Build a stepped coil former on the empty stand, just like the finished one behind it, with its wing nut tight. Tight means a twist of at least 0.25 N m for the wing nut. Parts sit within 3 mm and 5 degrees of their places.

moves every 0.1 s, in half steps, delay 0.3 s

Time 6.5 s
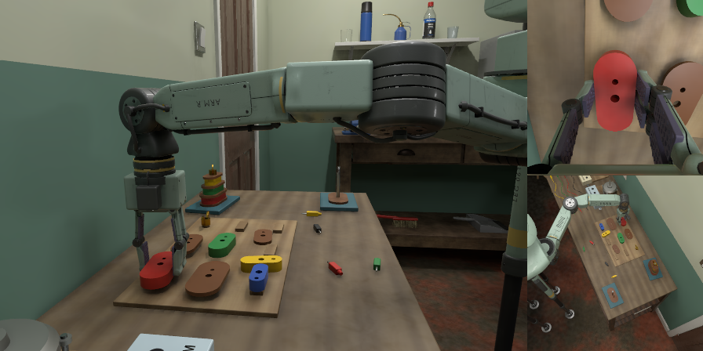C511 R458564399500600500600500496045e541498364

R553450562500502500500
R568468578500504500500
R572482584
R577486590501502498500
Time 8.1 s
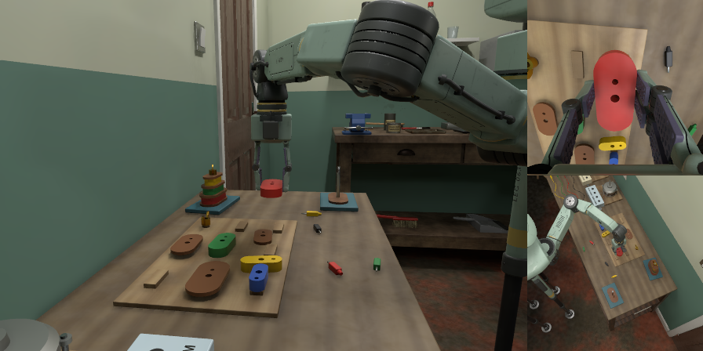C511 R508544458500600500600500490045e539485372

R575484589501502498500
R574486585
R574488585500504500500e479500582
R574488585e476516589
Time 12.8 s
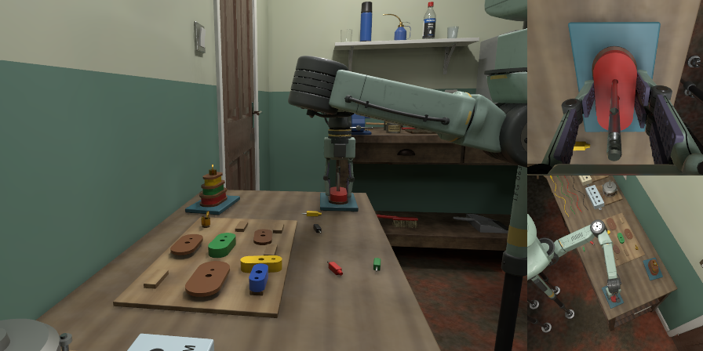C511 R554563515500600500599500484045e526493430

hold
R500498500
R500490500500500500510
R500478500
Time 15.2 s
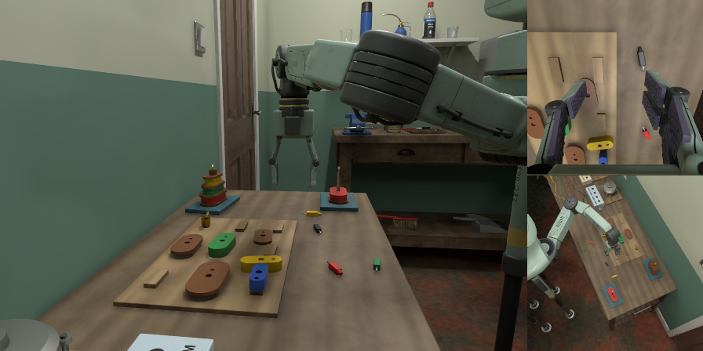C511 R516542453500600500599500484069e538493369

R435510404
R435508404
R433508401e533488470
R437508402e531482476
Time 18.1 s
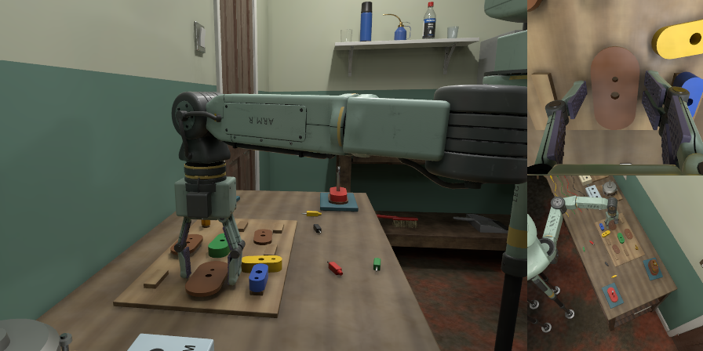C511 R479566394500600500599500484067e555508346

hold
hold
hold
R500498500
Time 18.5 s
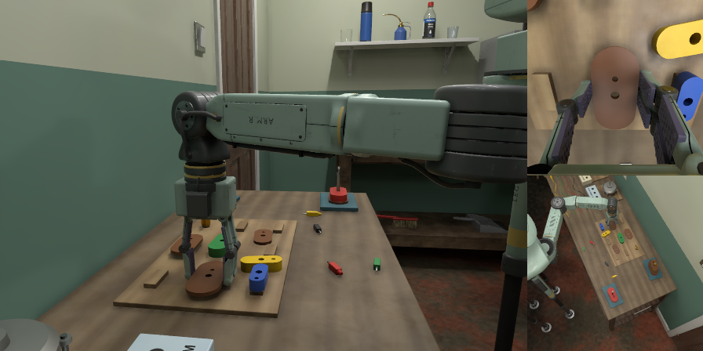C511 R479566394500600500599500484053e555508346

R500488500
R503472503
R511450515
R524438533
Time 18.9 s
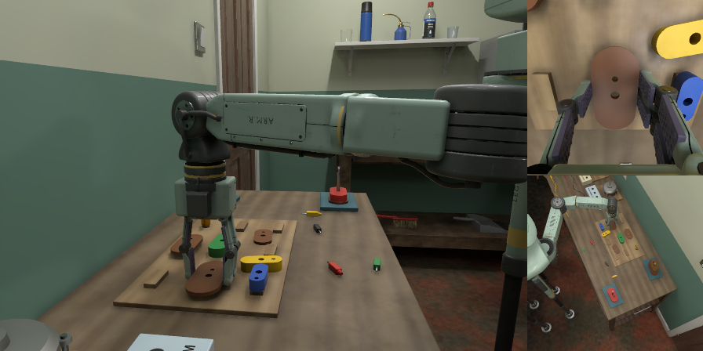C511 R479565394500600500599500484053e555508346

R541444561
R552462582
R559476596
R563484598
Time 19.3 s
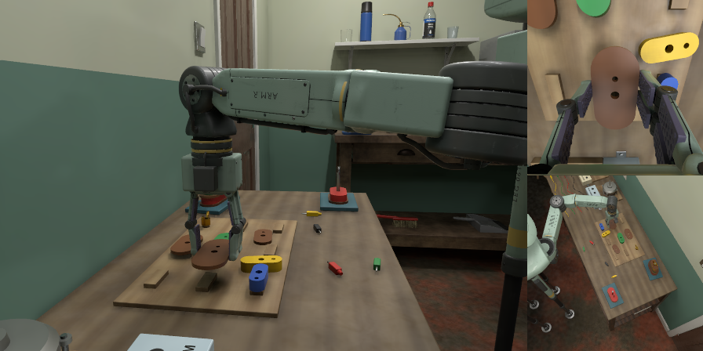C511 R482555398500600500599500484053e555503346

R562486599
R560484601
R563484604
R563486604
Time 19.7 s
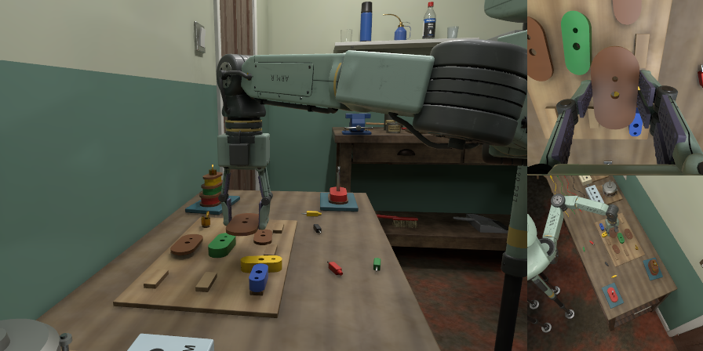C511 R492551415499600499599500484053e553499349

R563488602
R562488599
R564488600
R564488600e459484568
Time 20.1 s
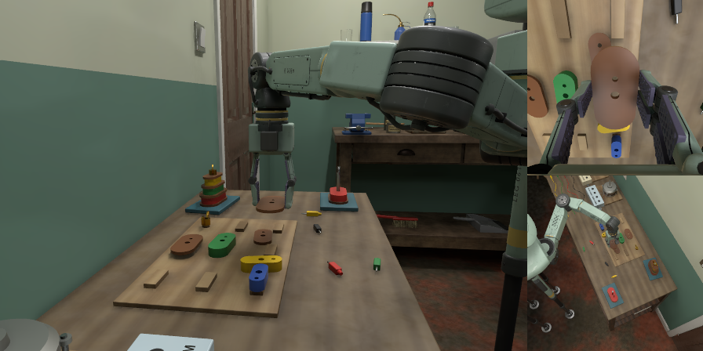C511 R507547439500600499599500484053e547495357

R563488598
R561486597
R561486601
R558488598
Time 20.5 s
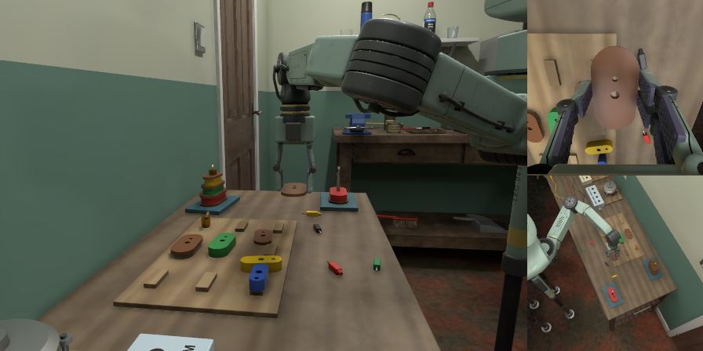C511 R520545459500600499599500484053e539490369

R558488598
R562488599
R563486598e484488601
R565484598e482512607
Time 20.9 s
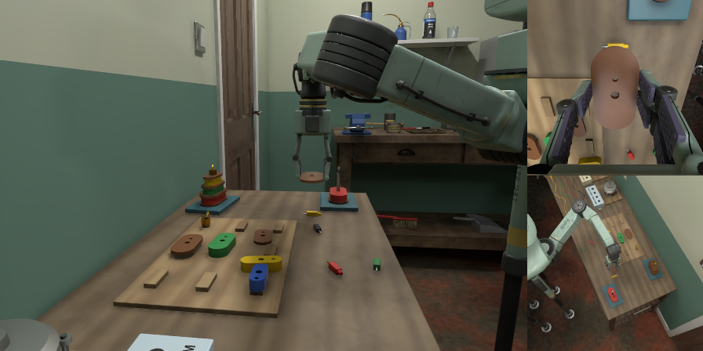C511 R530543477500600499599500484053e532486387

R562484595e488516607
R559488592500498500500e498506604
R547496576e505494586
R539506560
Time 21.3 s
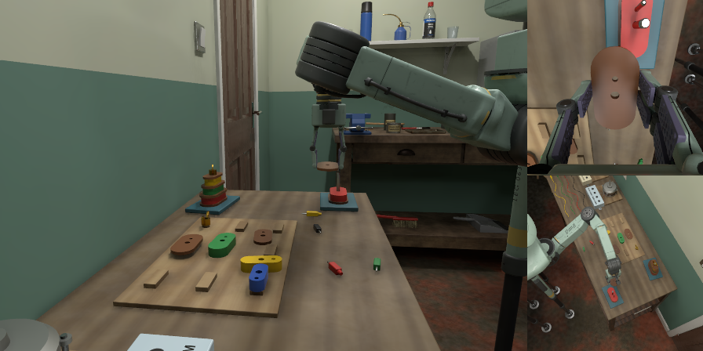C511 R545539499500600499599500484053e528484408

R520516536
R507520516
R499514502503500499500
hold
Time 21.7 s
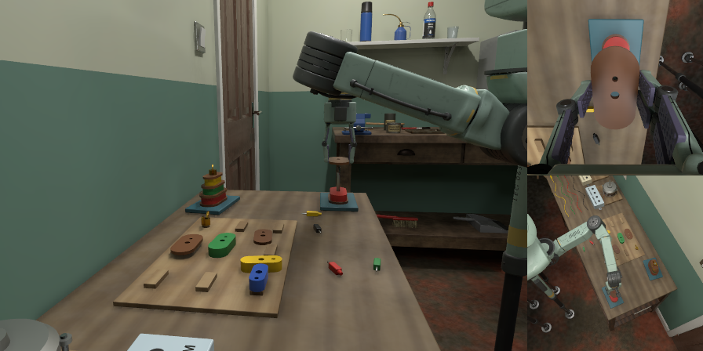C511 R554539514500600499599500485053e529484427

hold
R500500500
hold
R498502499
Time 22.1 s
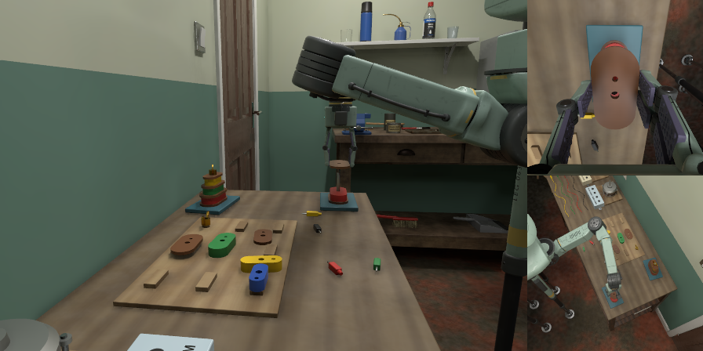C511 R554542515500600500599500485053e528485428

R498504499
R498510499
R500516500
R500514500500502500500
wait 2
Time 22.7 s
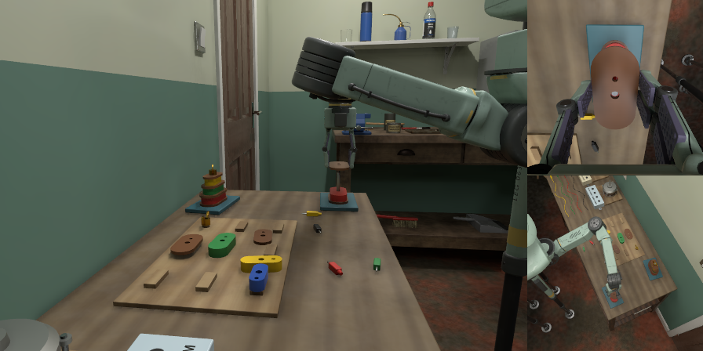C511 R554543515500600500599500485053e528486428

hold
R500510500
R498524499
R498542499
R500552500
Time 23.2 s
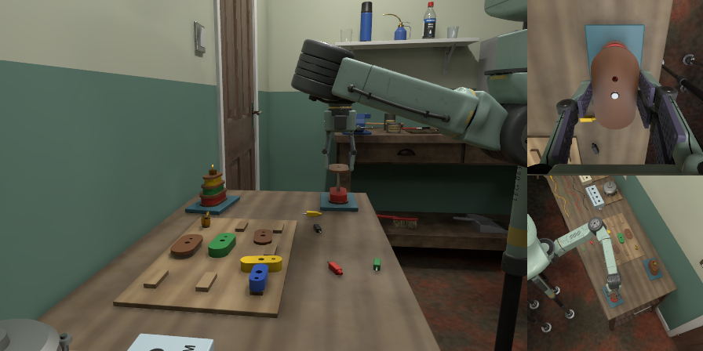C511 R554544515500600500599500484053e528487428

R500558500
R502554501
R500540500
R500526500
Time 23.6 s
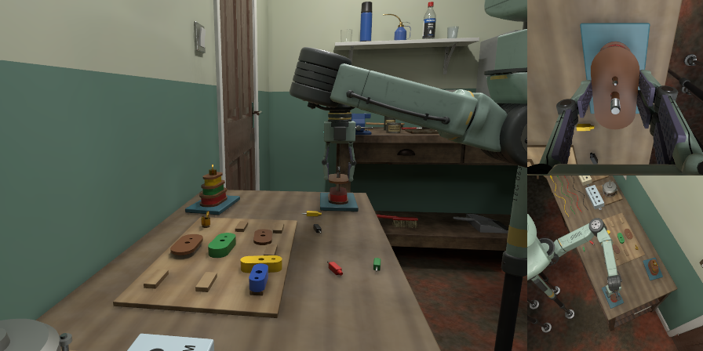C511 R554553515500600500599500484053e527490429

R498512499
hold
hold
R498508499500500500515
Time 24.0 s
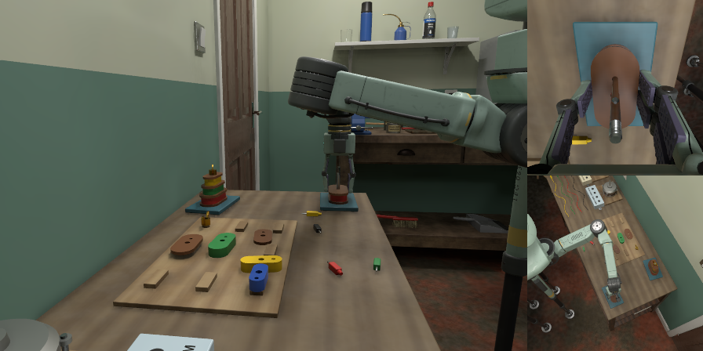C511 R554560515500600500599500484053e526494429

R500508500500500500514
hold
hold
hold
hold
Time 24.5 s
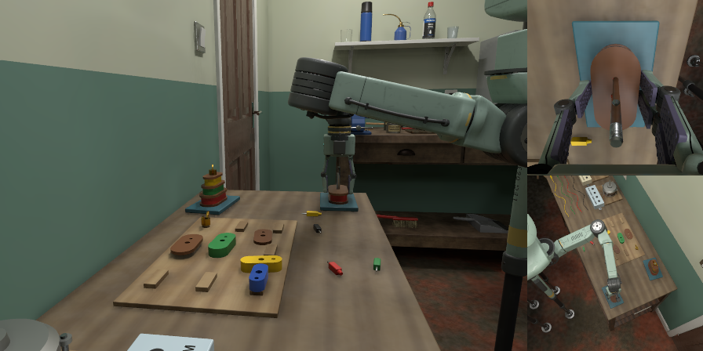C511 R554561515500600500599500484060e526494429

R498492499
R500478500
R500454500
R500426500
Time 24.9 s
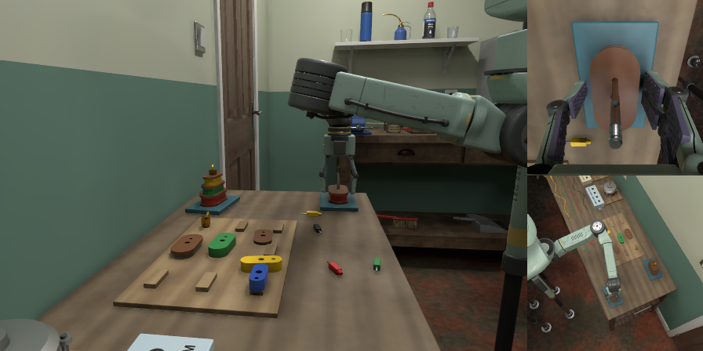C511 R554561515500600500599500484067e526494429

R487410489
R471410469
R451434444500500500487
R435470423500502500500
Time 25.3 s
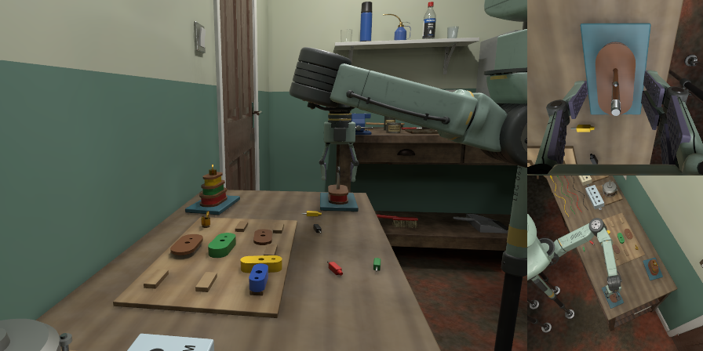C511 R554550515500600500599500484067e527490428

R425498411
R425508406498502499500
R423510406498502499500
R422510409498504499500
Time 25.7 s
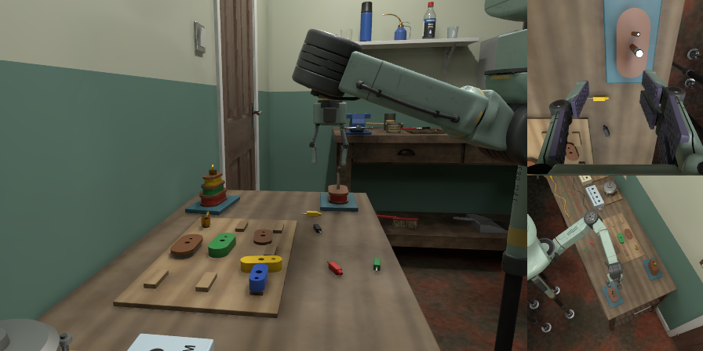C511 R545539505500600501599500484063e528485416

R422512414
R420512413
R422510409499502502500
R420510407499504502500e521526429
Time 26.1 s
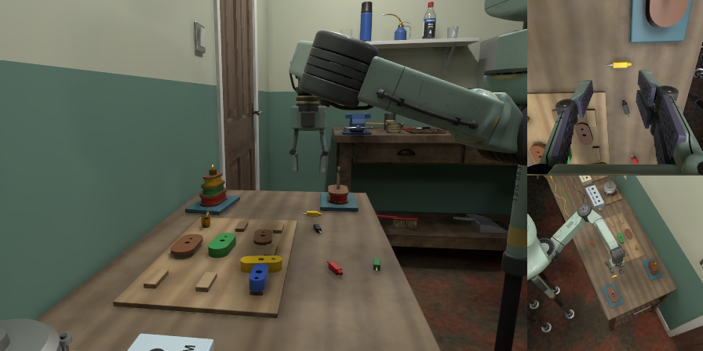C511 R527541484500600500598500481054e529489396

R423510410
R425510413
R423510412498502499500
R423510412
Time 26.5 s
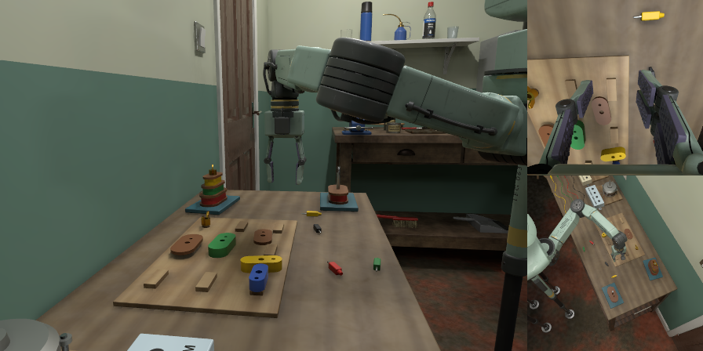C511 R511543465500600500598500479054e533494380

R425510417499502502500
R427512418499502502500
R434518423499502502500
R441528432499502502500
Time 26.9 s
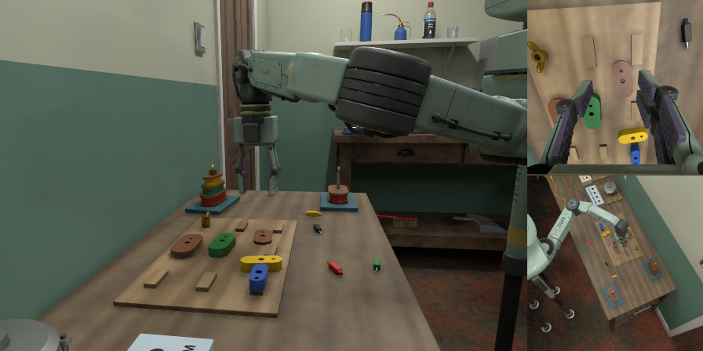C511 R496545447501600500598499478054e537497369

R457534451499502502500
R476536473
R493528491
hold
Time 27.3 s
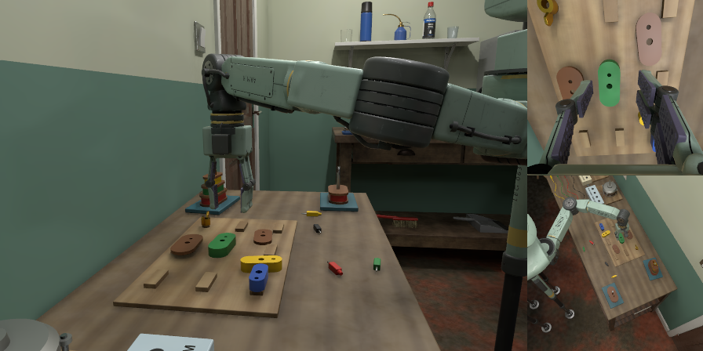C511 R483549432500600500597500477054e540501364

hold
hold
R499512502
R499528502
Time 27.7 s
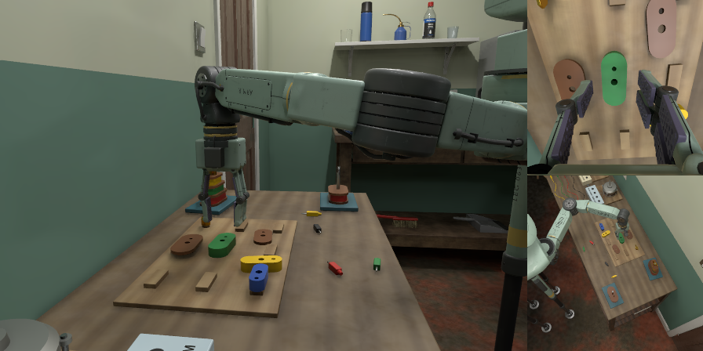C511 R481554430500600500597500476054e540504363

R497542501500498500500
R497548501
R499540502
R499526502
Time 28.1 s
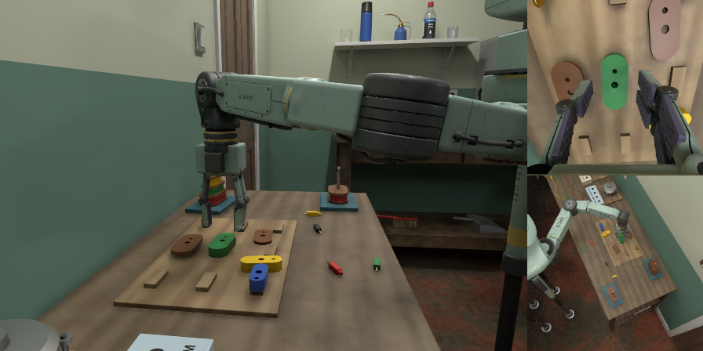C511 R481557430500600500597500476054e540505363

R500510500
R500504500
hold
hold
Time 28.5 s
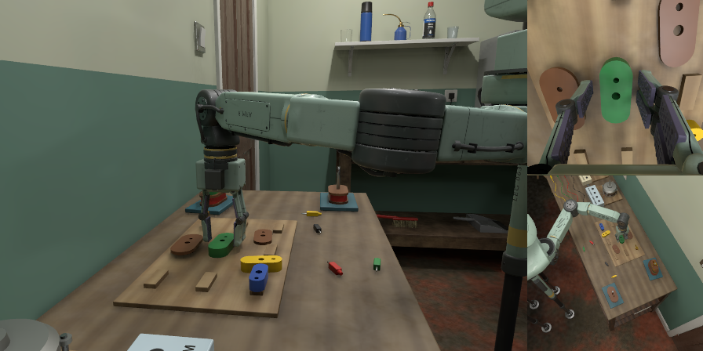C511 R480564430500600500597500477054e540508362

R500500500500500500474
hold
hold
hold
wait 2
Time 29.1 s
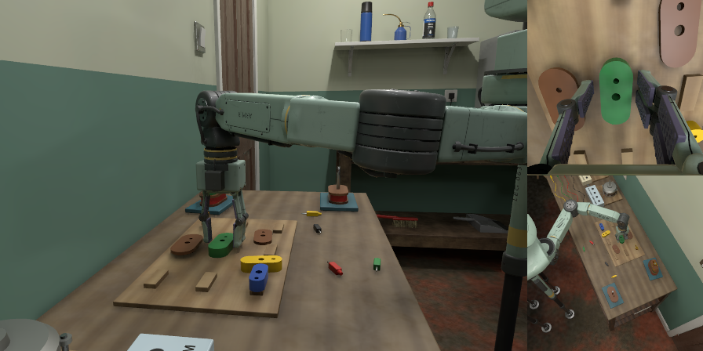C511 R480565430500600500597500477052e540509362

hold
hold
R500498500
R501488498
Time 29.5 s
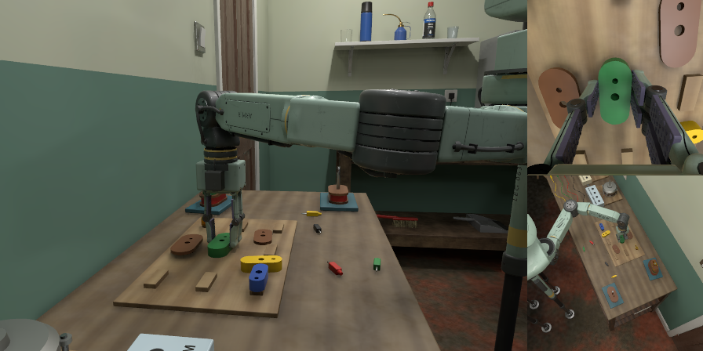C511 R480565430500600500597500477037e540509362

R502474501
R511452511
R524436527
R544440552500498500500
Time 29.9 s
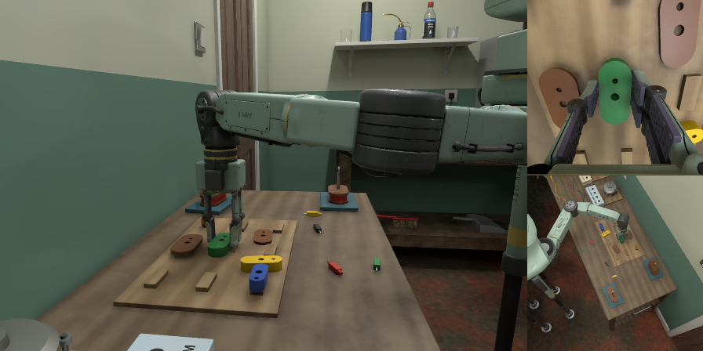C511 R480564430500600500597500477037e540508362

R562452572
R572470584e482486529
R574476587501498498500
R572482584
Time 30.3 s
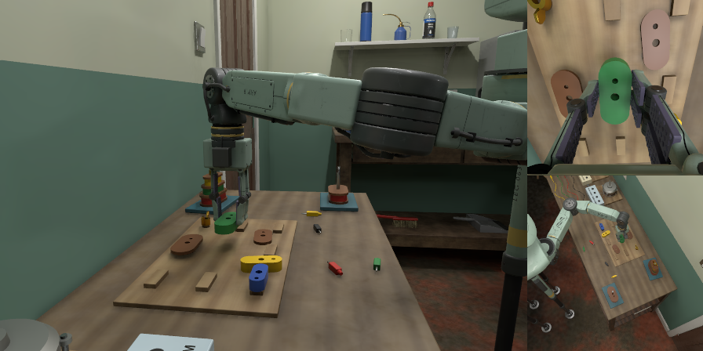C511 R485553435499600500598501478037e540502364

R574480585501498498500
R571482583500498500500
R570482585500498500500
R570482585501498498500
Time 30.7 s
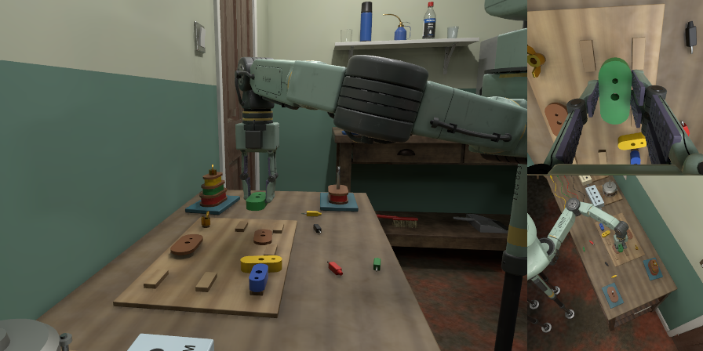C511 R500548453500600500598500479037e536499371

R574480585501498498500
R577476584500498500500
R579474584500498500500
R578478582501498498500
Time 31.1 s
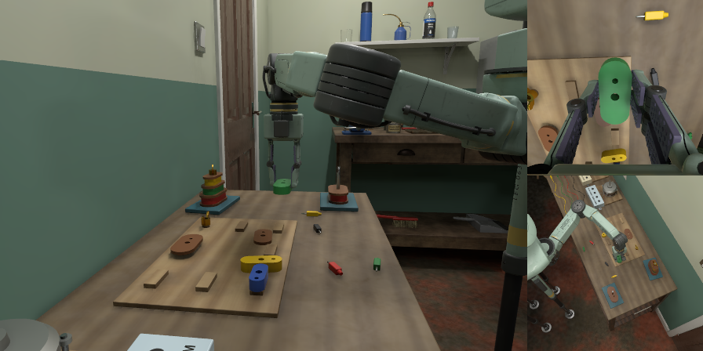C511 R515544470500600500598500480037e531494382

R574480580503498499500
R571480583
R571480583500498500500
R571482583500496500500
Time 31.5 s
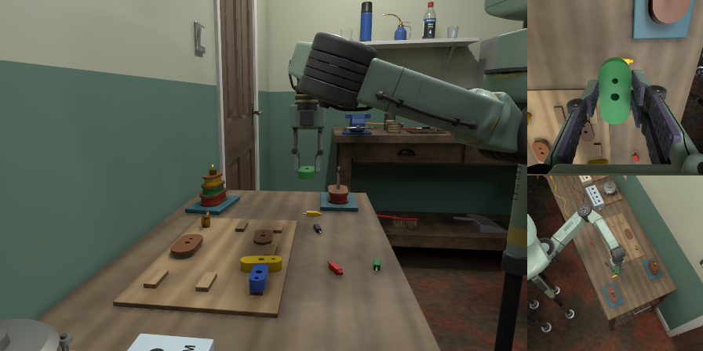C511 R530539487500600499598500482037e528489398

R568486580
R557496569
R544506553
R525516529
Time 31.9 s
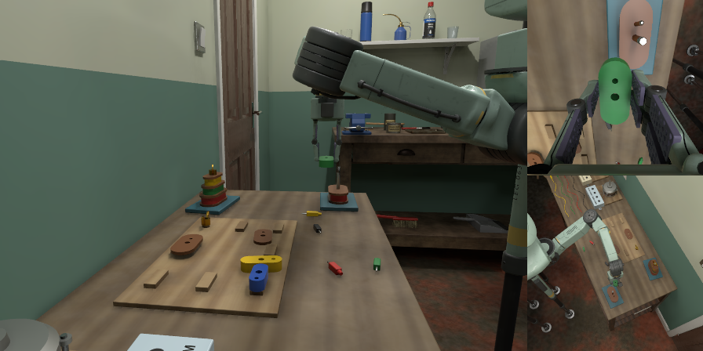C511 R545535504500600499599500484037e528484416

R509520510
R500516500
hold
hold
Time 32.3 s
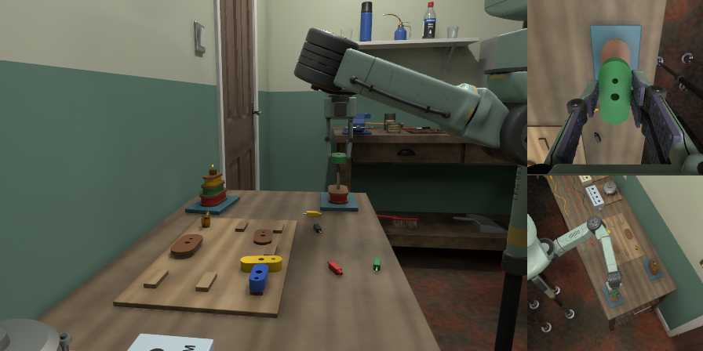C511 R554536515500600499599500484037e529482429

R501498498500498500500
hold
R500500500
hold
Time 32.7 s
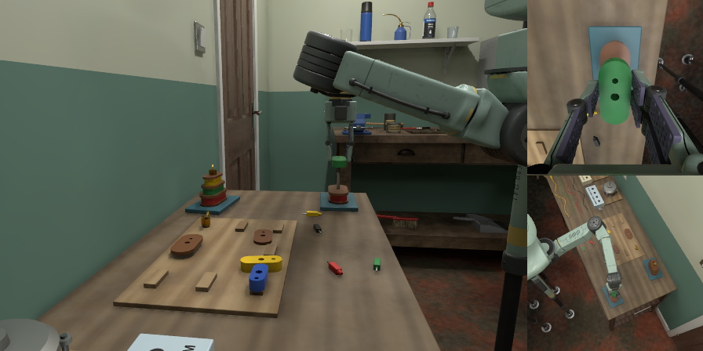C511 R554538515500600500599500484037e529483429

hold
hold
R500500500
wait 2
R500504500
R497508501
R497514501
R500516500
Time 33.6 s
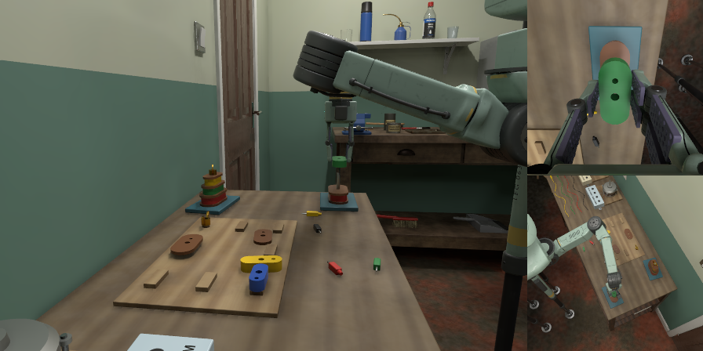C511 R554538515500600500599500485037e529483429

R502512501
R500504500
hold
hold
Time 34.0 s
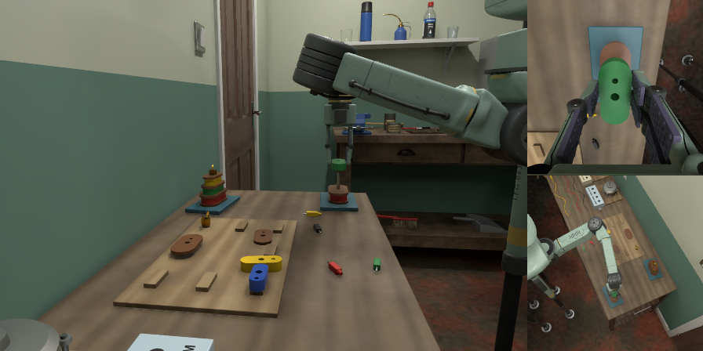C511 R554541515500600500599500485037e529484429

hold
R500510500
R500522500
R500538500
R500548500
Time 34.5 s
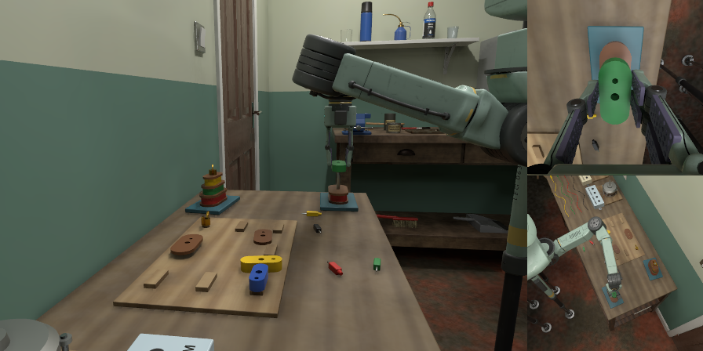C511 R554541515500600500599500485037e529485429

R500552500
R500548500
R500534500
R500522500
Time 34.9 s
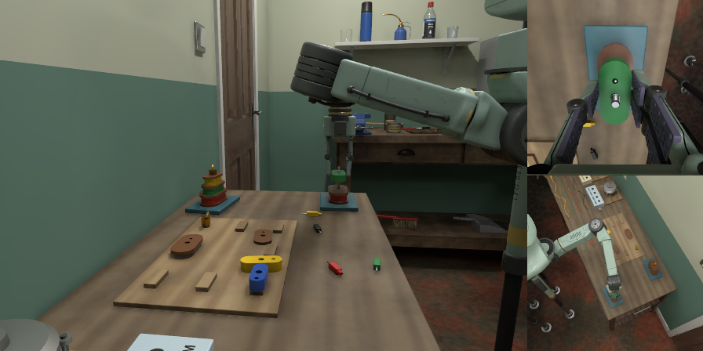C511 R554550515500600500599500485037e528488429

R500510500
hold
R500506500
hold
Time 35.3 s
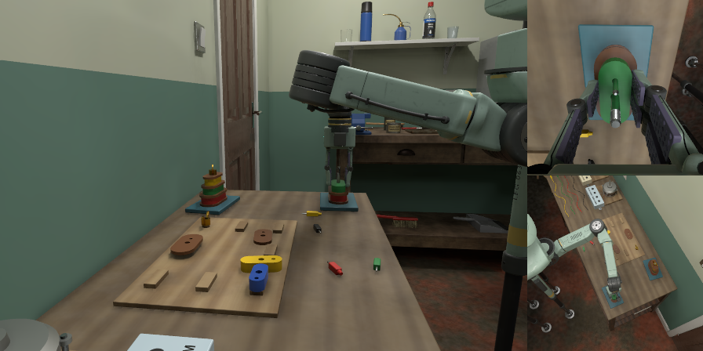C511 R554556515500600500599500485037e527491429

R500506500500502500515
R500506500500502500513
R500504500500500500500
hold
R500496500500500500511
R500486500
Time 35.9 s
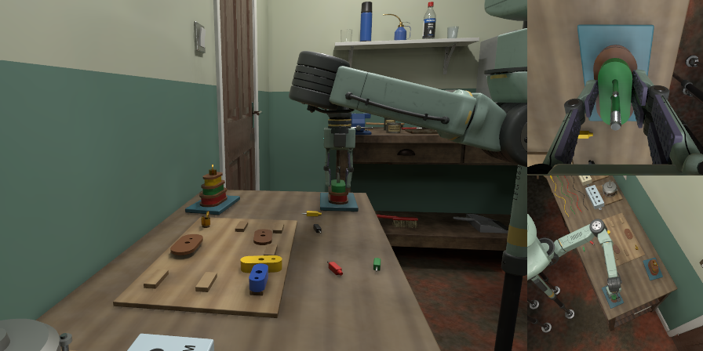C511 R554557516500600500599500484045e527491430

R500472500
R498444499
R492424493
R466424472e504478463
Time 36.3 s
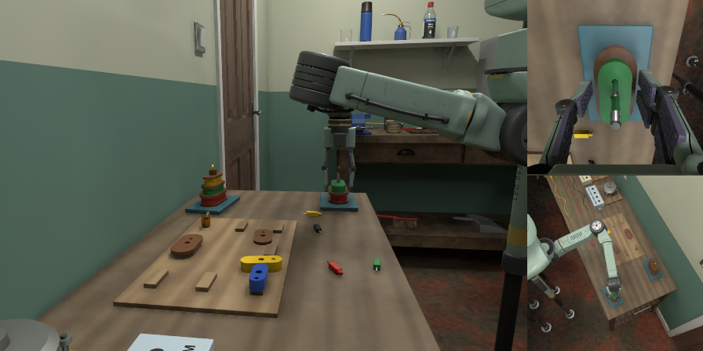C511 R554556516500600500599500485058e527491430

R441444449
R422472431
R417494422
R417508420
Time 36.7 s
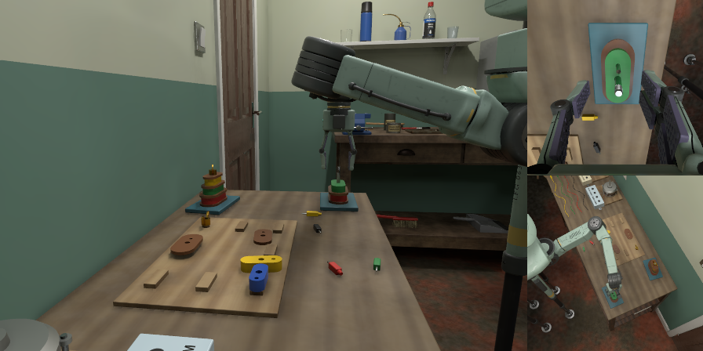C511 R552542513499600500599501484062e528486426

R419510421
R418510423
R418508423
R418510423
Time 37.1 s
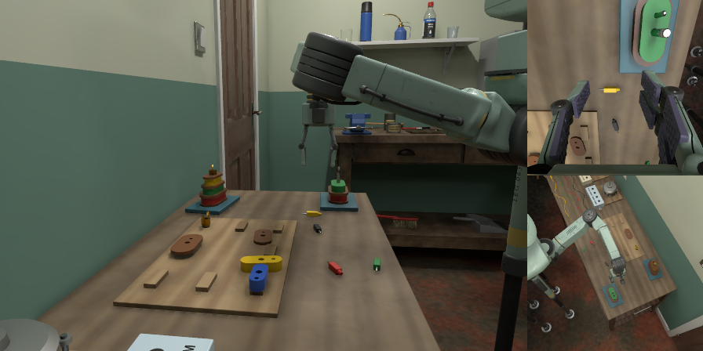C511 R535539498500600500599500485062e527487408

R415510420
R415512415
R414512417
R414512419
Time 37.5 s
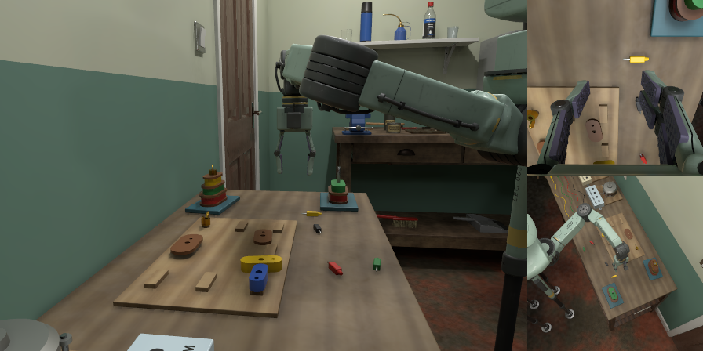C511 R518541482500600500599500484062e529491393

R412510423
R410508422
R411508425
R415508422
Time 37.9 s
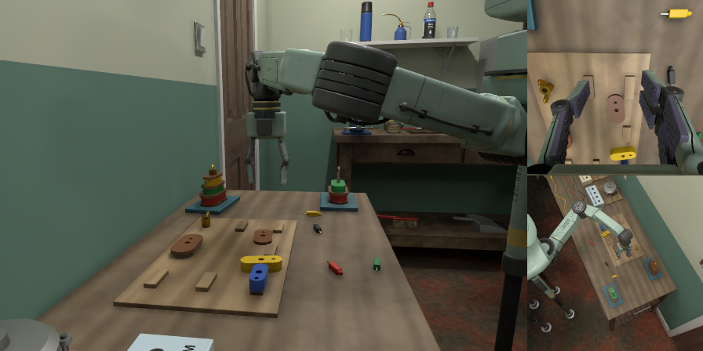C511 R501543466500600500599500485062e532494381

R415508420
R421510426
R426514432499502502500
R435522440
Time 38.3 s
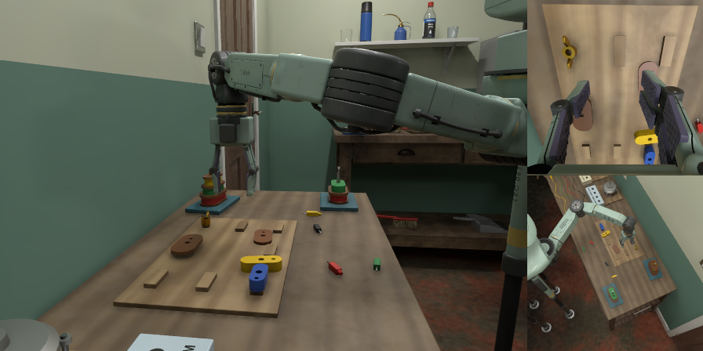C511 R483545449500600500599500485062e534497376

R447530449
R467534470
R487532489
R498520499
